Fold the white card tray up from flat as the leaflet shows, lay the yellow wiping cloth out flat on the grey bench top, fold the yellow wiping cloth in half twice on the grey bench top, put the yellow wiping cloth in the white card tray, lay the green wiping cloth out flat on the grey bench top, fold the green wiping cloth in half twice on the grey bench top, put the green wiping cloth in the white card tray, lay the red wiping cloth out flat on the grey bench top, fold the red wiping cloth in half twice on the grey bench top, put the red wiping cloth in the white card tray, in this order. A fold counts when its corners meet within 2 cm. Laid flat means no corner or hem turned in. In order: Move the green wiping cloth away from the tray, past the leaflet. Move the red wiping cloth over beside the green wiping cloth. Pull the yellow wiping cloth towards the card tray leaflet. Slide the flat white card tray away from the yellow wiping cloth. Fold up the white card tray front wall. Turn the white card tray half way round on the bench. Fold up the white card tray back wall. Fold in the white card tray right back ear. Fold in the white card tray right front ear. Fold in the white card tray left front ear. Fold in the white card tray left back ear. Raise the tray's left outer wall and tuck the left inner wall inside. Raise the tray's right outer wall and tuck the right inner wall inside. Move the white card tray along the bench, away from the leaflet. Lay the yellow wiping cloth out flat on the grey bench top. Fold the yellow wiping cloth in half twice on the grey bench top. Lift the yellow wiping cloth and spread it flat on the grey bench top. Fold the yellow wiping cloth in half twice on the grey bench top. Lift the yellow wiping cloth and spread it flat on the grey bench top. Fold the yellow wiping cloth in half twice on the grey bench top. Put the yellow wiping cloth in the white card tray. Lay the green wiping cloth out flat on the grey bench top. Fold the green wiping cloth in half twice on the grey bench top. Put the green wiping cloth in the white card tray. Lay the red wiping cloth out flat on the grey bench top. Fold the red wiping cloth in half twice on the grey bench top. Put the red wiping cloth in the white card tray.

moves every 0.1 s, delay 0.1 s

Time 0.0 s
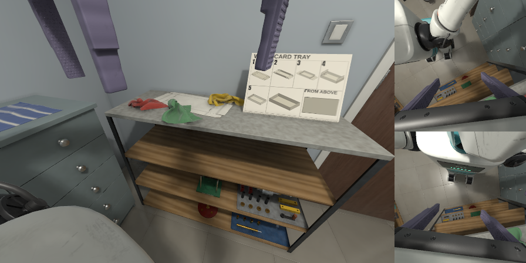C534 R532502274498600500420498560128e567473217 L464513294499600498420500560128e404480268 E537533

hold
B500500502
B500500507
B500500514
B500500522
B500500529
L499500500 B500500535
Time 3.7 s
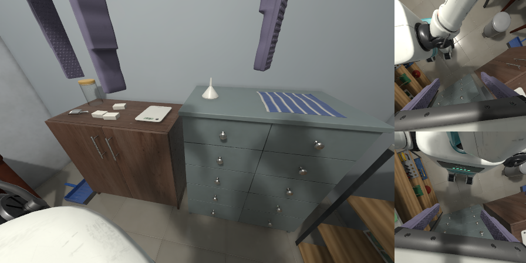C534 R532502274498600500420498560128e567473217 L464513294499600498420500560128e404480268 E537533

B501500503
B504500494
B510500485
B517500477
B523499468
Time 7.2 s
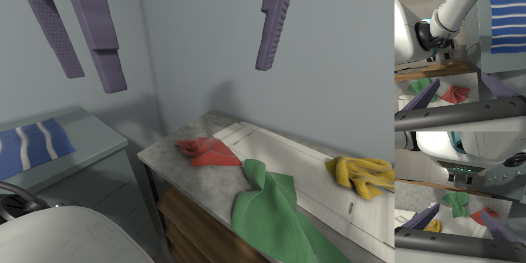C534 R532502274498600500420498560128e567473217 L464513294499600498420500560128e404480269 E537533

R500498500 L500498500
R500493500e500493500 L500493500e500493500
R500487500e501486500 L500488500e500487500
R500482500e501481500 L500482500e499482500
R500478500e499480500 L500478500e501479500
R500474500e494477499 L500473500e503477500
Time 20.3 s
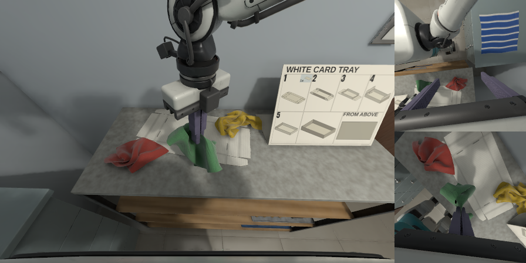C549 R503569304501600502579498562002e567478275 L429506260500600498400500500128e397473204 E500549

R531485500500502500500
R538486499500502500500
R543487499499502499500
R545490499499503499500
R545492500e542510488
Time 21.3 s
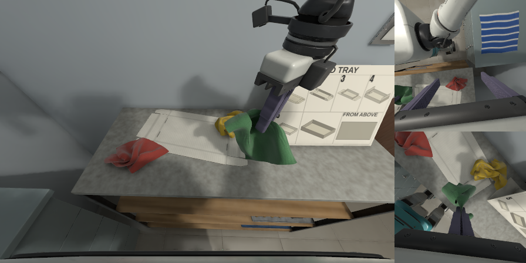C549 R545558304500600503584498555002e606483261 L429506260500600498400500500128e396473204 E500549

R540500499499503499500
R539499498499503499500e527523486
R535499498500503499500
R522499499
hold
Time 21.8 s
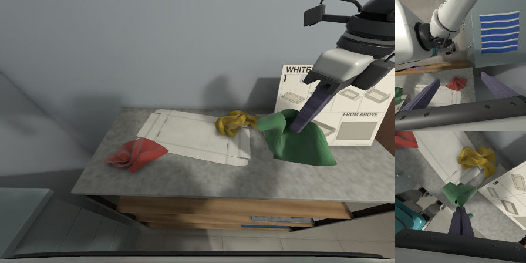C549 R565557304501600502587498550002e622495254 L429506260500600498400500500128e396473204 E500549

hold
hold
hold
R518501500500501500500
R536501500500502500500
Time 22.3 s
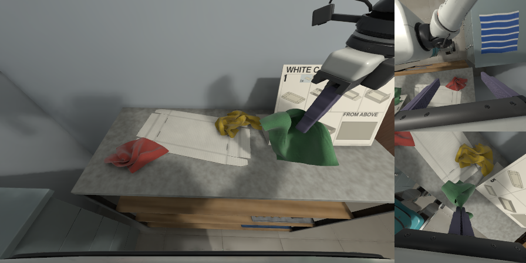C549 R567557303501600502587498550002e622496253 L429506260500600498400500500128e396473204 E500549

R543500500500503500500
R541500500500503500500
R539501500500503499500
R539502499500503499500
R540501498500503499500
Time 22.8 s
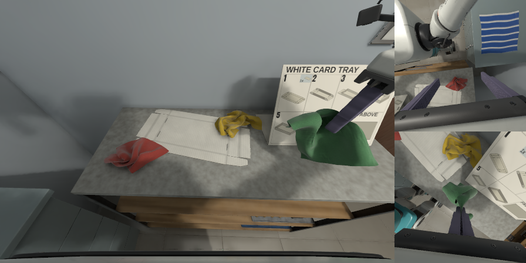C549 R588557304501600502589498545002e632507244 L430506260500600498400500500128e396473204 E500549

R540501498500503499500
R539500499500503499500
R538499499500503500500
R538500499500503500500
R538501499500503499500
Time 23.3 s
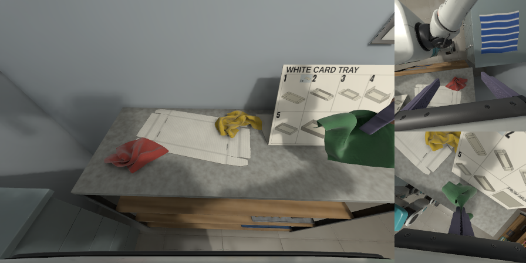C549 R609558303501600502592498540002e637517237 L430506260500600498400500500128e396473204 E500549

R536501499499503499500
R535501499499503499500
R536500499500503499500
R536499499500503499500
R535499499500503499500
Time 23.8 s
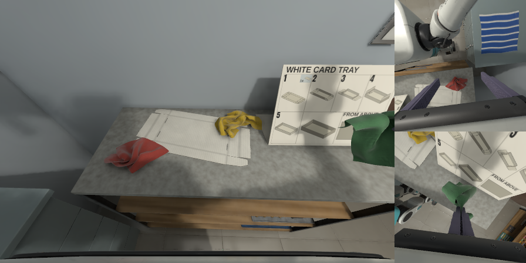C549 R629558302501600502594499535002e638522233 L429506260500600498400500500128e396473204 E500549

R534499499500503499500
R533500500500502499500
R533502500500502499500
R533504500500503499500
R532504500500503499500
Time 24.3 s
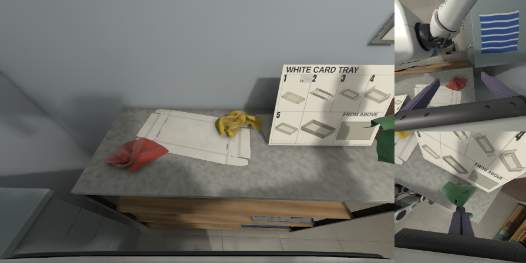C549 R648558302501600501595498530002e638523234 L430506260500600498400500500128e396473204 E500549

R531505500501503499500
R530507500501503499500e499494503
R529508500500503499500
R526506500500503499500
R516504500
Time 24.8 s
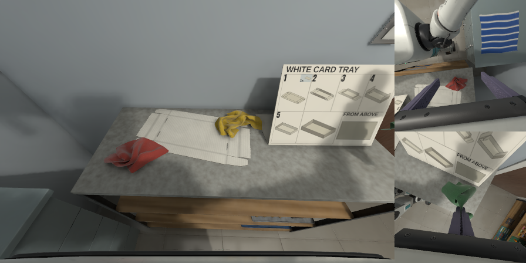C549 R665561302501600502597498525002e638520236 L429506260500600498400500500128e396473204 E500549

hold
hold
hold
R500500500
hold
